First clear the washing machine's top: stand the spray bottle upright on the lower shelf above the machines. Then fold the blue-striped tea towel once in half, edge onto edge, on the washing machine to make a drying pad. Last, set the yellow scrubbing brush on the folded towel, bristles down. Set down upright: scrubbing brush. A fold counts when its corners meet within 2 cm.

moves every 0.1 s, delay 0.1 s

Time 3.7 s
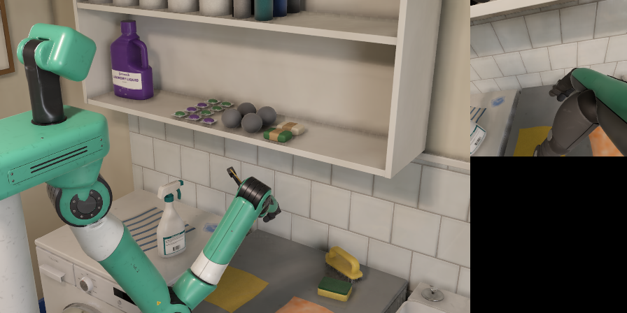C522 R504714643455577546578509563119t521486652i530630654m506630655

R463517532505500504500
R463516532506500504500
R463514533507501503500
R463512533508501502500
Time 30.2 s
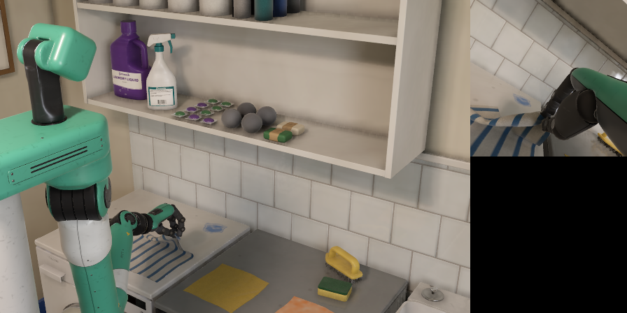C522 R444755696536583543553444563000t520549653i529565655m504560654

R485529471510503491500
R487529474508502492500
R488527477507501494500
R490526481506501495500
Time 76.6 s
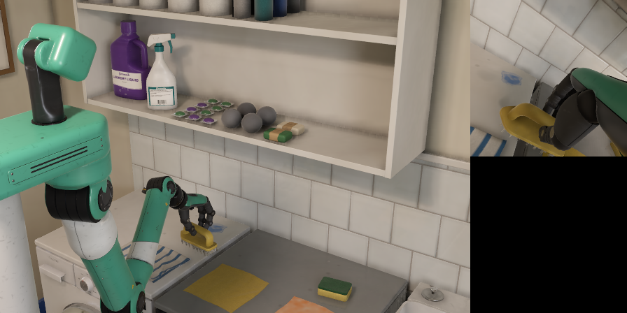C522 R463747693512598513566482573022t522535653i530577654m506576654

R449499510500496501500
R450499509500496501500
R450500509500496501500
R451503508500497500500
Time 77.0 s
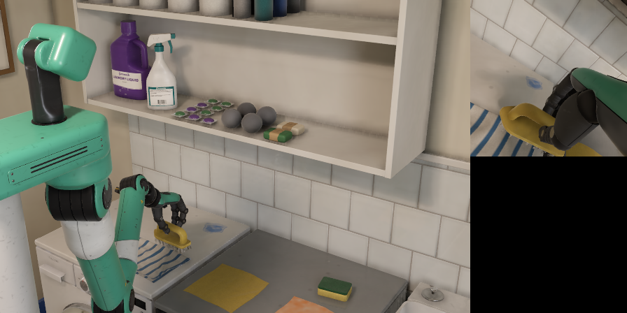C522 R440747697511598513562482576022t522535653i530577654m506576654

R455507508500497500500
R467516506500497501500
R480523504
R490524501
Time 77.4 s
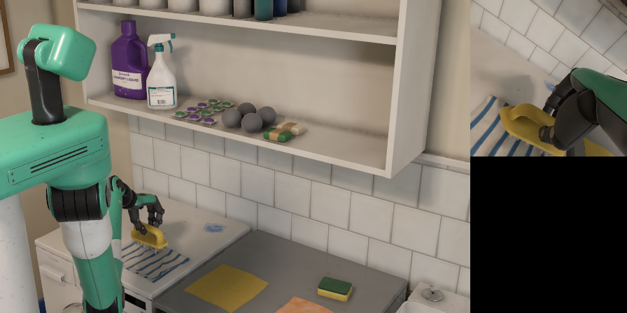C522 R421751700511598514559482579022t522535653i530577654m506576654

R496520500
R500511500
hold
hold
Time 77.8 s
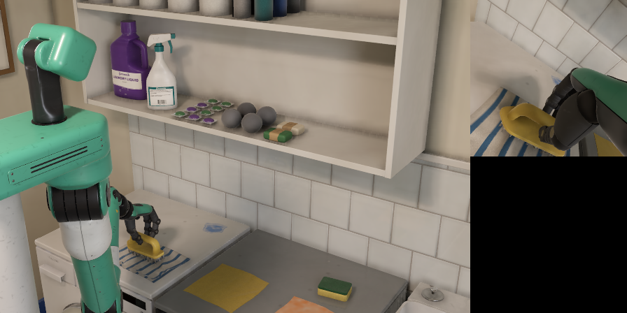C522 R419760700510598514558483579022t522535653i530577654m506576654

hold
R500500499
R500502499
R500504500
R500505500
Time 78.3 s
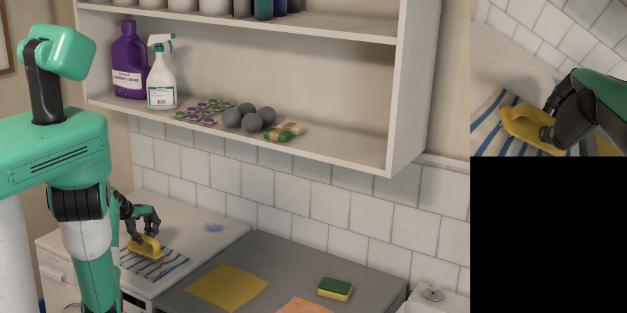C522 R419760700510598514558483579022t522535653i530577654m506576654

R500505500
R500505500
R500505500
R500506500t499511497
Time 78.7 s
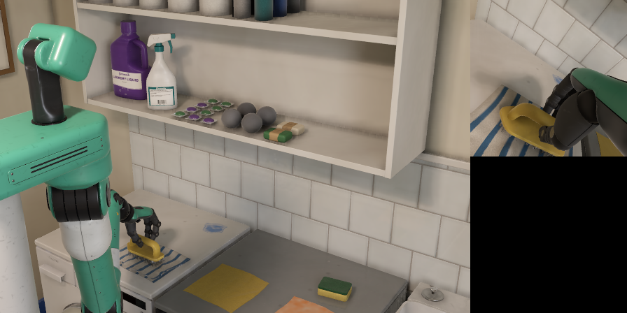C522 R419762700510598514558483579022t522535653i530577654m506576654

R500499500
hold
R500500499
hold
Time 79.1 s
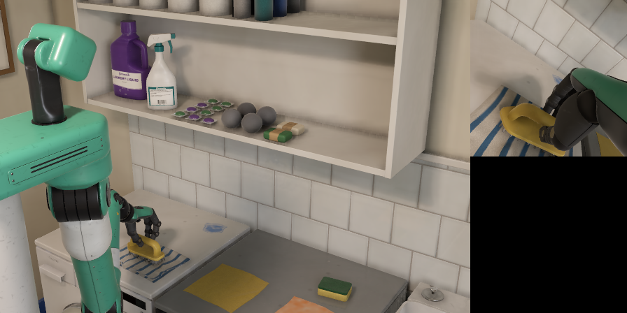C522 R419762700510598514558483579022t521535653i530577654m506577654

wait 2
Rt500508499i500495499m500496499
Rt500502500i500499500m500499500
Rt500499500i500501500m500501500
Ri500501500m500501500
Rt500498500i500502500m500502500
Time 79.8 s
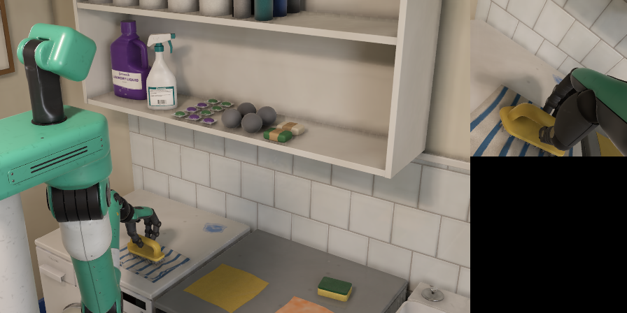C522 R419762700510598514558483579024t521533653i530578654m506578655

Rt500498500i500502500m500503500
Rt500494500i500508500m500508500
Rt500489500i500513500m500513500
Rt500492500m500511500
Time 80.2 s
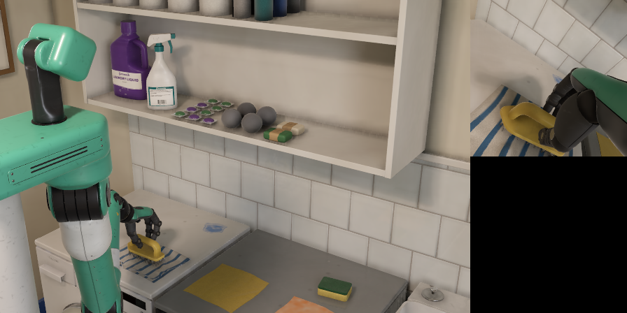C522 R419762700510598514558483579035t521529653i530584655m506584655

hold
hold
hold
R500498500t501500500
R499489499
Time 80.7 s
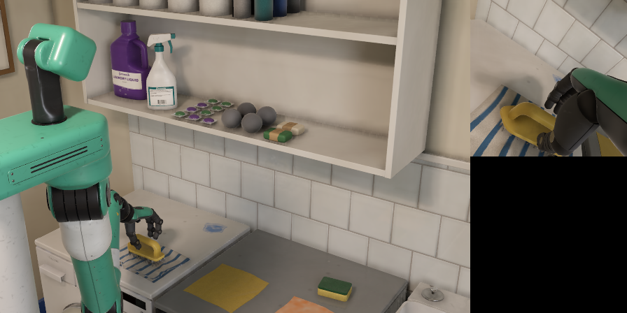C522 R419762700510598514558483579050t521523653i530593655m506593655

R498479498t500497500i500503500m500503500
R498470496t500491500i500509500m500509500
R499465493t500486500i500514500m500514500
R499462488t500484500i500516500m500516500
